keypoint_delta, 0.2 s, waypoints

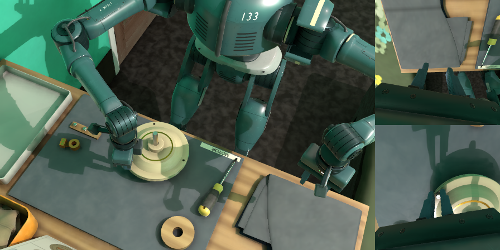R -129 1032 550, -1 100 1, 9 -1 100, 14. L 346 913 432, 0 100 0, -77 0 64, 40. Base. Camera 1104, 3 83 55, 100 -4 0

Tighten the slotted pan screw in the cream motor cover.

R499500498523500490483500506 L500500500 B500500500
